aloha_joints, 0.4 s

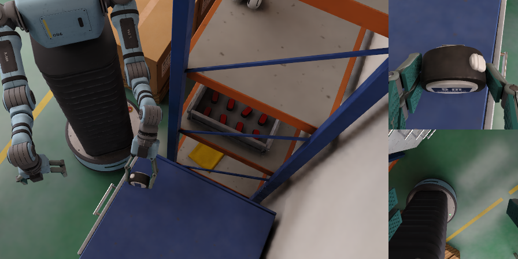R joints 70 0 45 0 -115 0, 554 -212 1126, 0 0 -100, 0 -100 0, 120. L joints 62 -4 58 19 -77 -25, 680 96 1186, 64 -38 -67, -51 -86 0, 71. Torso joints 488. Camera 1025 68 2367, -36 21 -91, 33 94 8
[1.083, -0.067, 1.020, 0.333, -1.344, -0.430, 0.60, 1.218, 0.000, 0.789, 0.000, -2.008, 0.001, 1.00, 0.488]

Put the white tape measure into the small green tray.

[1.056, -0.077, 1.122, 0.319, -1.413, -0.426, 0.48, 1.213, 0.001, 0.801, 0.001, -2.014, 0.000, 1.00, 0.488]
